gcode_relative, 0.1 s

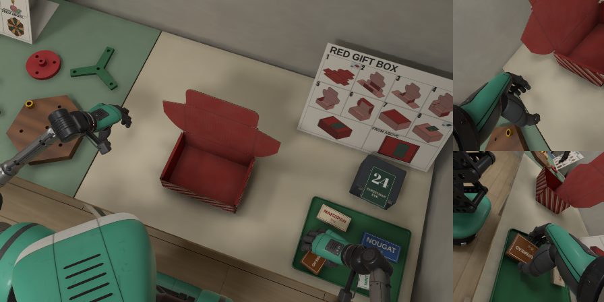R 379 -413 28, 0 -1 -100, 28 96 -1, 53, tips 16 14 125, 21 82 125, 4 82 125, -12 82 122, -28 78 109. L 487 230 131, 0 0 -100, -96 28 0, 62, tips 15 -9 125, 21 -85 126, 4 -86 125, -13 -86 122, -27 -88 109. Base. Camera 91 -219 1226, 38 12 -92, 34 -94 2

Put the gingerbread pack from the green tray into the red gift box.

T1 G91 G1 X-0.9 Y3.5 Z15.2 A0.0 B0.0 C0.0 S38.0
T2 G91 G1 X0.0 Y0.0 Z0.0 A0.0 B0.0 C0.0 S62.1
